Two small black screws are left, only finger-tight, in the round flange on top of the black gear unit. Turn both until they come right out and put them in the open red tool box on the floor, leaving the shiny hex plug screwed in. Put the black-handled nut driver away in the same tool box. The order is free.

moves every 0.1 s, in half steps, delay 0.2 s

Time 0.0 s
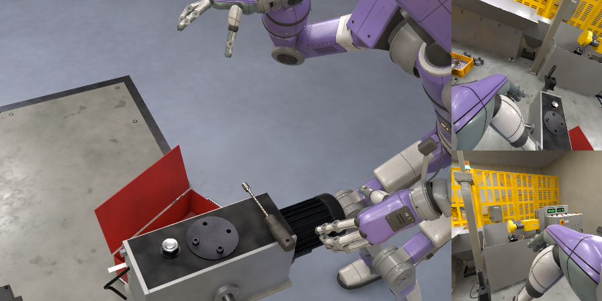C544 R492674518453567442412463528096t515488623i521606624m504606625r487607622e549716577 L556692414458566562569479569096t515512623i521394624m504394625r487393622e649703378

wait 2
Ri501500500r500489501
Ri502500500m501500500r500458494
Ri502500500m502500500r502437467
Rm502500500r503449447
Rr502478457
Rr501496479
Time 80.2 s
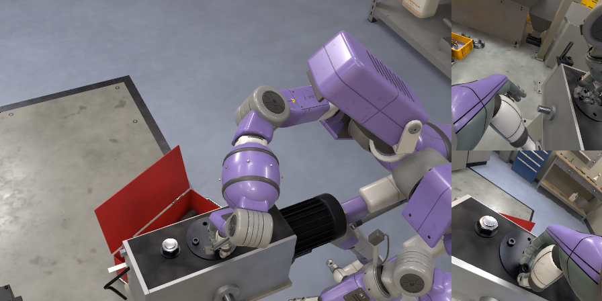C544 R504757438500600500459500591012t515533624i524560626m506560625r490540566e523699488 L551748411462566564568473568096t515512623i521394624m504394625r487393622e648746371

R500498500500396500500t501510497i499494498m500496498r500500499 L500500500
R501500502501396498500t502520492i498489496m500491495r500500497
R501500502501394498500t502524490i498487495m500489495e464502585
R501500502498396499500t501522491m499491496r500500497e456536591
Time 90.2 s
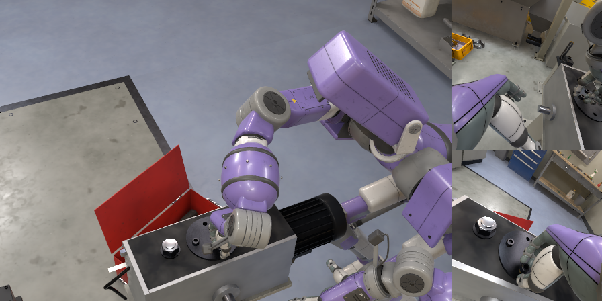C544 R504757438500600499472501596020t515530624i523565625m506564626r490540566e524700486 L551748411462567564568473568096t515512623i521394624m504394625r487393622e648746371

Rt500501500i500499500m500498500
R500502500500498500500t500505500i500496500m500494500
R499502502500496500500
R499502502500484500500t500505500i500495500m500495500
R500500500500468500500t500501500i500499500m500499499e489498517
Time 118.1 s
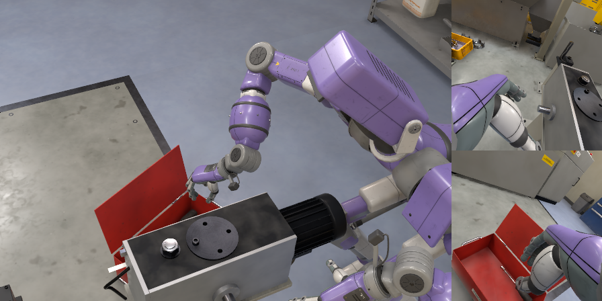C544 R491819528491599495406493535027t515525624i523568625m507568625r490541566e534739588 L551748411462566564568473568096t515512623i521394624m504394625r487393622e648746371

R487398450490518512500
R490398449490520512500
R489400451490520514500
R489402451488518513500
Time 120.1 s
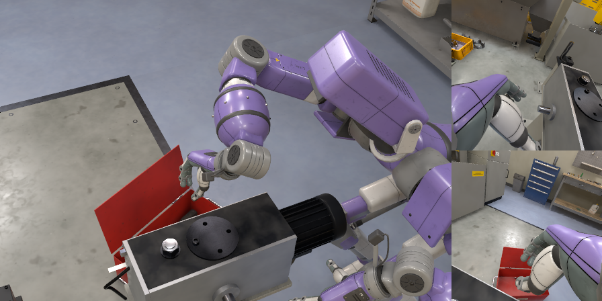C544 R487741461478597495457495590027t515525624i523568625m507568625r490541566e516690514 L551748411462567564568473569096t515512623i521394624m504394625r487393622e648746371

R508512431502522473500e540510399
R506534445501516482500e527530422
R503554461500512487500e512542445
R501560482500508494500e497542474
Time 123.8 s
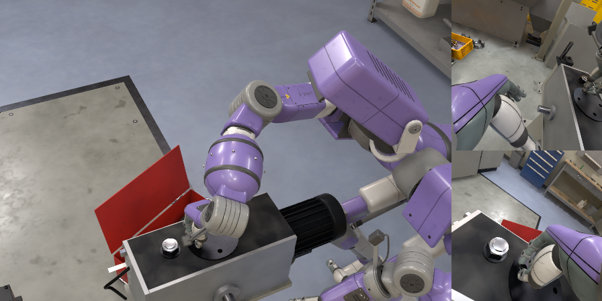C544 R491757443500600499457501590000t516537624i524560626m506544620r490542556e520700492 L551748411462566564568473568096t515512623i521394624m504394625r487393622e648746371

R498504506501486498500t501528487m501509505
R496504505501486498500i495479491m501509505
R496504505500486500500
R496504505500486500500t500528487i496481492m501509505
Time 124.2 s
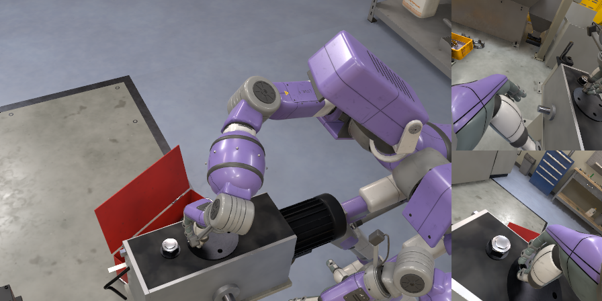C544 R491757443500600499448501585000t517537624i525559626m505545620r490543555e519699494 L551748411462566564568473568096t515512623i521394624m504394625r487393622e648746371

R496504505500486500500
R496504505501486498500t499528487i498479491m501511506
R496504505500486500500i495478490m501511507
R496504505500484500500
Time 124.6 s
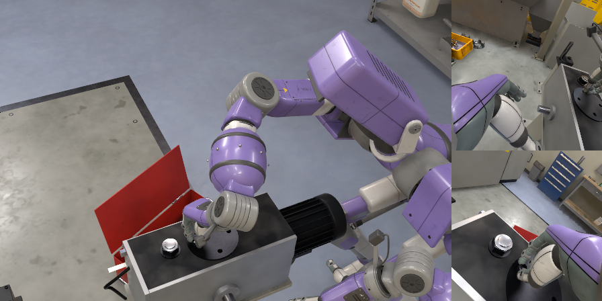C544 R491757444500600499439501579000t517537624i525559626m505544620r490543555e519698496 L551748411462566564568473568096t515512623i521394624m504394625r487393622e648746371

R496504505500484500500
R496506505500486500500
R496506505500486500500
R496506505500486500500
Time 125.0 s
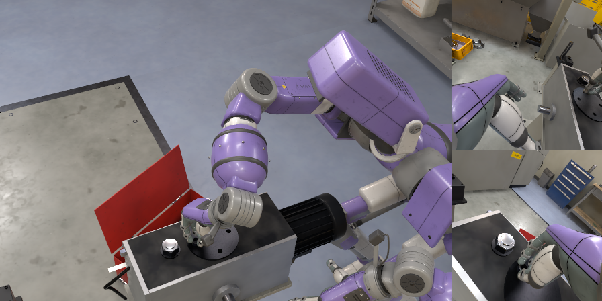C544 R491757444500600499430501572000t516537624i526558626m505545620r490543555e517697499 L551748411462566564568473568096t515512623i521394624m504394625r487393622e648746371

R496506505500488500500
hold
Rt500529487i494478490
hold
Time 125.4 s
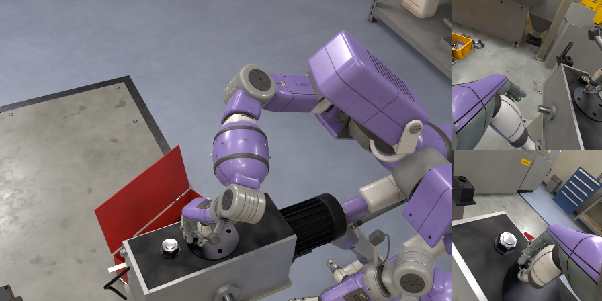C544 R491757444500600499425501566000t516537624i526558626m505545620r490543555e517697501 L551748411462566564568473568096t515512623i521394624m504394625r487393622e648746371

hold
R496506505501494498500i496479491
R496506505501488498500
R494506505502484501500i494476489
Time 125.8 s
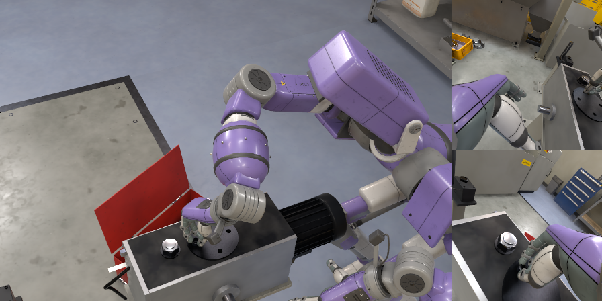C544 R491757444500600499423501564000t516537624i525559626m505545621r490543555e517697502 L551748411462566564568473568096t515512623i521394624m504394625r487393622e648746371

R494504505502482501500t505525489i493487495m499493495
R494504505500482500500
R496504507500482500500
R496504507500482500500
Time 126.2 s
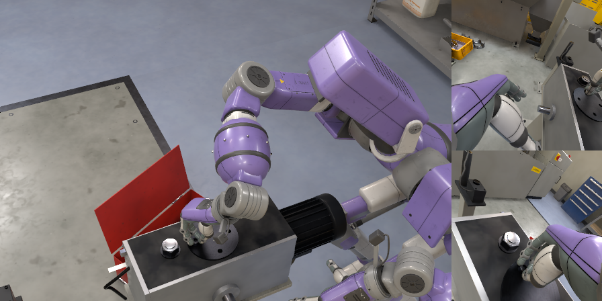C544 R490757443500600499416501554000t509540623i527557625m504550623r490543555e516696504 L551748411462566564568473568096t515512623i521394624m504394625r487393622e648746371

R496504507502482499500
R494504507502482499500
R494504507501480498500
R496504507500480500500
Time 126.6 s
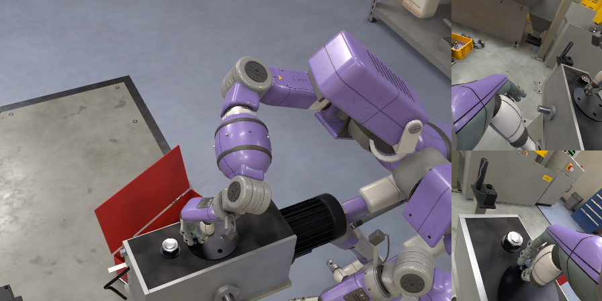C544 R490757444500600500409500542000t511539623i527557626m504548622r490543555e515696508 L551748411462566564568473568096t515512623i521394624m504394625r487393622e648746371

R494504505500482500500e489512522
R494504505502482499500
R494504505502482499500
Re494508513
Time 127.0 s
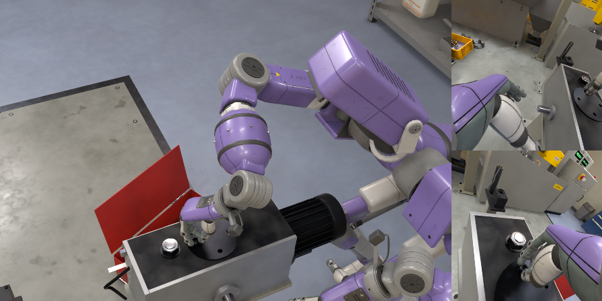C544 R490757444501600499404501529000t511539623i527558626m504547622r490543555e513697511 L551748411462566564568473568096t515512623i521394624m504394625r487393622e648746371

R494504505500496500500
hold
hold
R494504505500486500500e491516518
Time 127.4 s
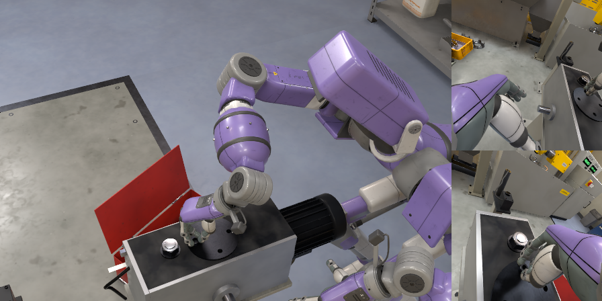C544 R490757444500600500403500524000t511539623i527558626m504547621r490543555e513698513 L551748411462566564568473568096t515512623i521394624m504394625r487393622e648746371

R494504505500468500500t506522490i495487495m501497498e484528535
R493502504501448498500t505521491i495488495m501498498e478542552
R493502504502434499500t505520492m501498499
R491504502500414500500t504519492m501500500
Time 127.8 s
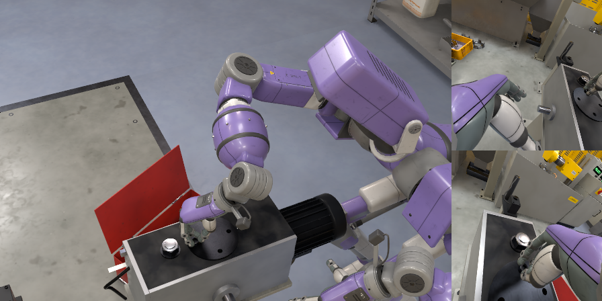C544 R490757444501600500400501503000t512538623i526559626m505546621r490543555e510702519 L551748411462566564568473568096t515512623i521394624m504394625r487393622e648746371

R491504502500398500500i496487495m500501501
R492504500500392500500t503519492m500502501e495530580
R494504498500392500500i497488496e499526560
R494504498498396499500
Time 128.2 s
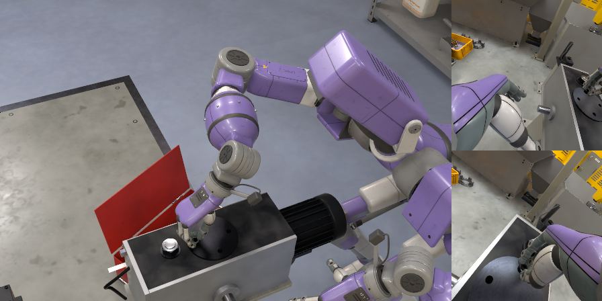C544 R490757444501600501415501447000t513537624i525559626m505545620r490543555e508707531 L551748411462566564568473568096t515512623i521394624m504394625r487393622e648746371

R495504496498400499500t502519493m500503502
R495504494500402500500
R495504494500402500500
R497504495498398499500e492532450
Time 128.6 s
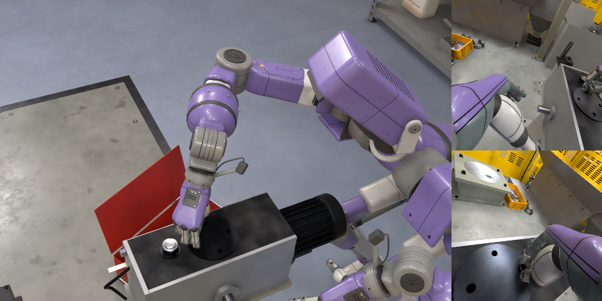C544 R489757444500600502481502402000t513538624i526559626m505545621r490543555e507715540 L551748411462566564568473568096t515512623i521394624m504394625r487393622e648746371

R500504494498392499500t501519493
R502502494498412499500
R502504494498454499500t500518493
hold
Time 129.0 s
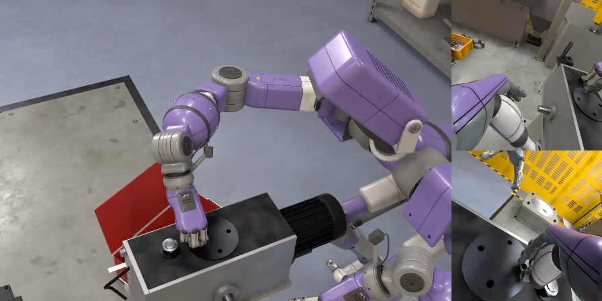C544 R489757444500600500548500413000t513538624i526559626m505546621r490543555e506721527 L551748411462567564568473568096t515512623i521394624m504394625r487393622e648746371

hold
hold
Rt500509497i498494498m500501501
R501504496502502501500t500501500i500500501m500501500
Rt500499500i500501500
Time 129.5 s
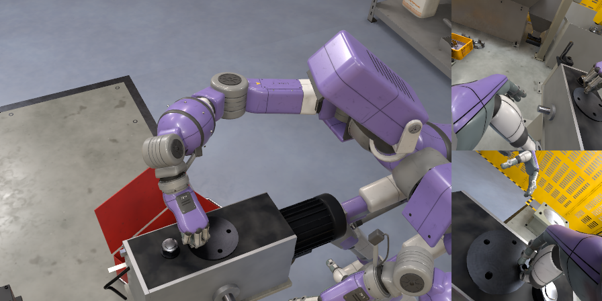C544 R489757444500600500553500415000t512537624i526559626m505546621r490543555e506721526 L551748411462566564568473568096t515512623i521394624m504394625r487393622e648746371

R501502498500504500500t500499500i500502500m500503501
R501504498500516500500t500499499i500503499m500504501
R500502500500534500500t500498499i500503499m500505501
R499502502500564500500t501492500i500508500m500514503r500498504e501484554
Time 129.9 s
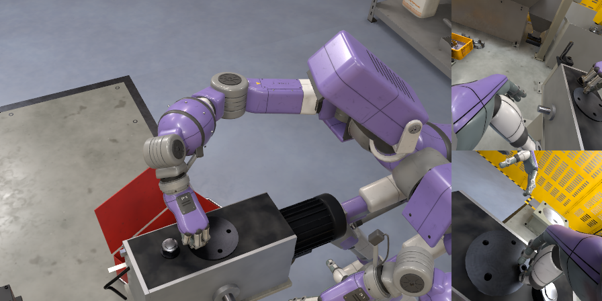C544 R489757443500600500548501412004t512534624i526561626m505547620r490543555e506721527 L551748411462566564568473568096t515512623i521394624m504394625r487393622e648746371

R501502504500590500500t502492500i499507499m501518504r500497506
R501502504500596500500t502496501i499506500m501519504r500497507
R501502502498598499500i498503500m501508502r500499506
R501500502498596499500i498502500m500501501r500500505
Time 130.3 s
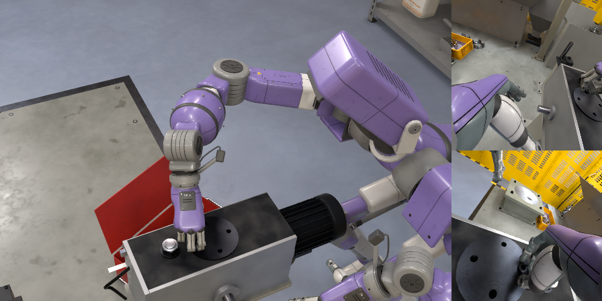C544 R489757444500600502494502400024t514527624i525567625m506565624r490540561e507716538 L551748411462566564568473568096t515512623i521394624m504394625r487393622e648746371

R501502502500598500500t501501500i499499500e502476492
R502502501500600500500t501500500i500498500
R502502501500604500500i500497500
R502502501500606500500t502500500
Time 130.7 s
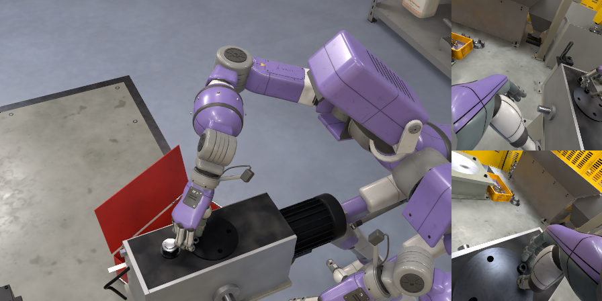C544 R489757444501600501432501427023t514529624i524568625m506566625r490540566e508710538 L551748411462566564568473568096t515512623i521394624m504394625r487393622e648746371

R500502500500606500500m500501500e505476420
R502500501500606500500
R502500501502604501500e516480405
R504500499502604501500
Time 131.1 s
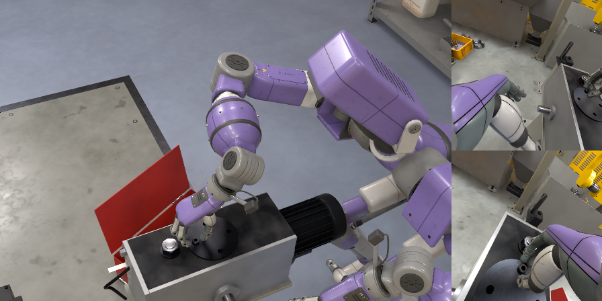C544 R489757444501600499401501484022t515529624i523566625m506565625r490540566e508707527 L551748411462567564568473568096t515512623i521394624m504394625r487393622e648746371

R505500497502604501500e523498407
R505502497502604499500t499500500e528504406
R505502497502606499500e537490409
R505502497501606498500e542486414
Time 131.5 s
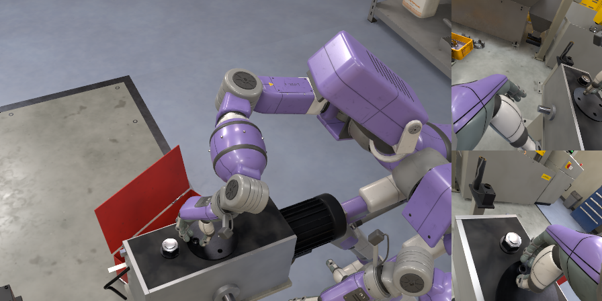C544 R490757444500600499416501555022t516529624i523566625m506566625r490540566e511705509 L551748411462567564568473569096t515512623i521394624m504394625r487393622e648746371

R502502499500604500500t501499500e548482416
R501500498500574500500e537490438
R501500498500534500500
hold
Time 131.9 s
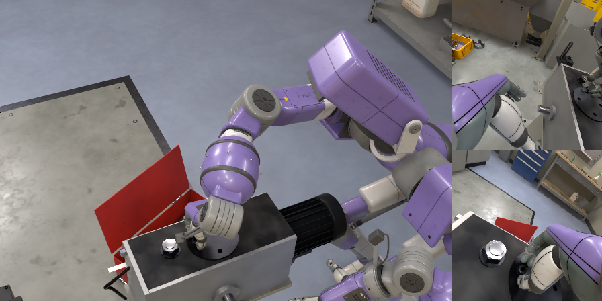C544 R490757444500600499479501598022t514529624i523565625m506566625r490540566e522702488 L551748411462567564568473568096t515512623i521394624m504394625r487393622e648746371

R500500500
hold
R499500498500498500500t500504500i500497500m500496500
R497500495500496500500
R497500495500486500500t500504500i500496500m500496500
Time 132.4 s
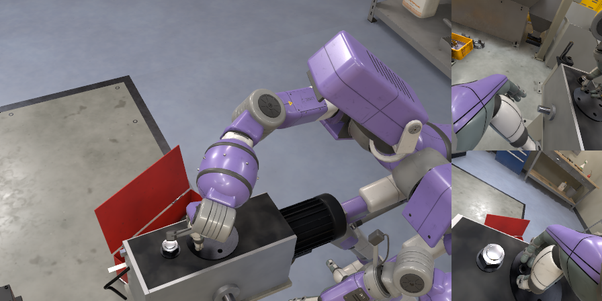C544 R490757444500600499482501598021t515529624i523565625m506565625r490540566e522703487 L551748411462566564568473568096t515512623i521394624m504394625r487393622e648746371

R499500498500472500500t500504500i500496500m500496500
R500500500500446500500m500496500
R499500502500418500500t500503500i500496500
R501500502500400500500t500507498i500497499m500498499
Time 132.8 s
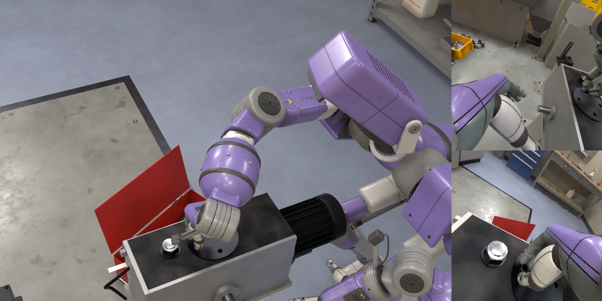C544 R490757443500600499462501592011t515534624i523561625m506560625r490540566e521700491 L551748411462566564568473568096t515512623i521394624m504394625r487393622e648746371

R501502502500394500500t501518493i499493497m500493496r500500497e467486584
R499500502500396500500t502524489i498490495m500490494
R499500502500396500500t501521491i498490496m500491495r500500497e461528599
R499500502500400500500t501523490i498489496m499489495r500500497e459558598
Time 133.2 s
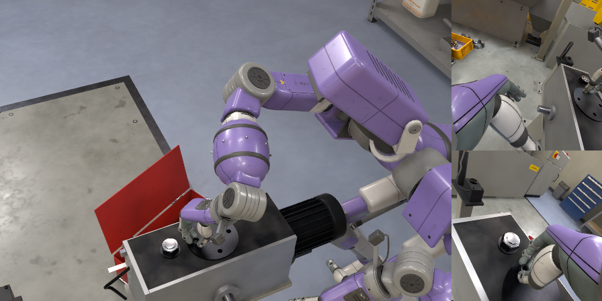C544 R490758443501600500414501550007t516536624i524559625m506558624r490540564e517696502 L551748411462566564568473568096t515512623i521394624m504394625r487393622e648746371

R498498501500398500500t501523490i498487496m499488495e466566601
R498498501500396500500r500500497
R498498501501396498500t501522491i498488496m500489495r500500497
R498500501499396498500t501521491i498490496m500491495e496528576
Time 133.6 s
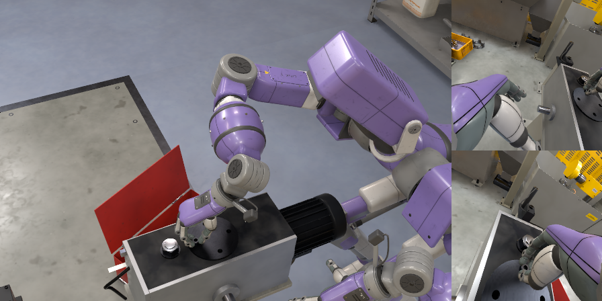C544 R490758444500600501404500471006t516537623i524558625m506557625r490540560e508707527 L551748411462566564568473568096t515512623i521394624m504394625r487393622e648746371

R498500501499396498500t501518493i498491497m499491496r500501498
R498500499498398499500t501516494i498493497m499492496r500501498
R498500499500400500500t500515495m499493497
R496500499501400498500r500501499e495532494
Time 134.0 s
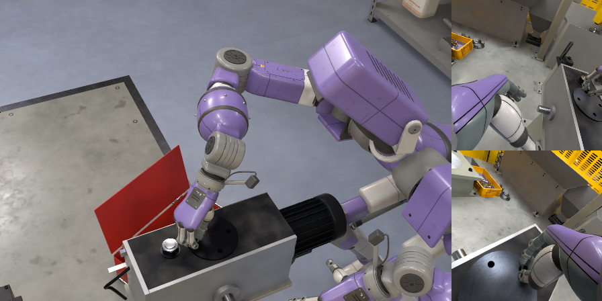C544 R490757444500600501442501418007t516536623i524559625m506558625r490541558e508711538 L551748411462566564568473568096t515512623i521394624m504394625r487393622e648746371

R496500499501402498500t500514495
R496500499499400498500t500515495r500501499
R496500499501396498500e496522428
R499500498501418498500
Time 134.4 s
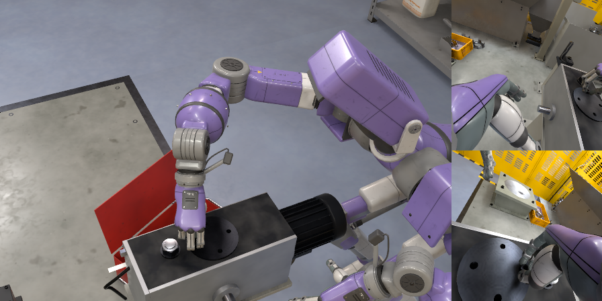C544 R489757444499600501510501400007t516536624i524559625m506557625r490542556e507718538 L551748411462566564568473568096t515512623i521394624m504394625r487393622e648746371

R501498498501456498500
hold
hold
hold
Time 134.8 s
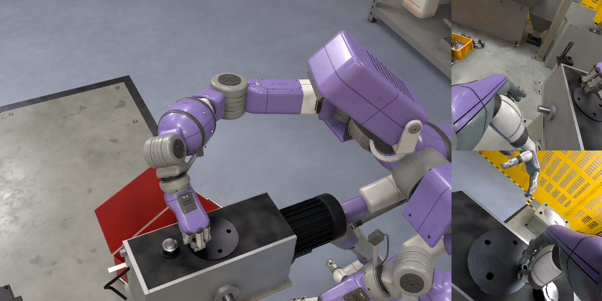C544 R489757444500600500554500416007t516537624i524560625m506557625r490543556e506722526 L551748411462566564568473568096t515512623i521394624m504394625r487393622e648746371

R501500498500502500500t499507498i499496499m500497499
R501500498500506500500t500501500i500501500m500499500
R500500500500518500500t500499500m500501500
R500500500500536500500t500499500i500502500m500502500
R500502500500564500500t500499500i500502500m500503500e501482552
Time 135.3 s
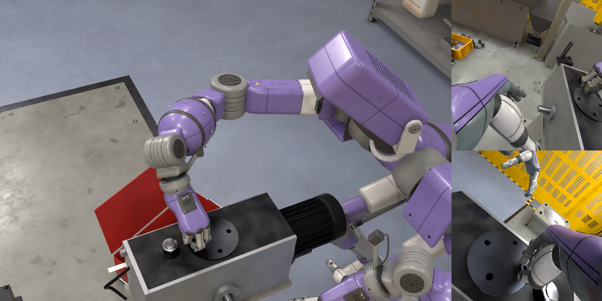C544 R489757444500600500552501415008t516535624i524560625m506558625r490543556e506722526 L551748411462566564568473568096t515512623i521394624m504394625r487393622e648746371

R501502502500590500500t500498500i500503500m500503500
R501500502500600500500t500498499
R502500501498600499500t500498499i500501500
R502500499498598499500t500498500i500499500m500502500r500499502e504478514
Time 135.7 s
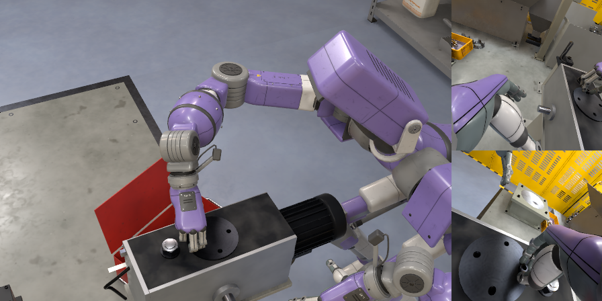C544 R489757444499600501503501400014t516533624i524563625m506561625r490543556e507717538 L551748411462566564568473568096t515512623i521394624m504394625r487393622e648746371

R504500499498600499500r500499503
R502500499500600500500i500500501r500499505
R501500498500604500500t499499500i500501500m500501500r500499505
R500500500500606500500i500501500r500499505
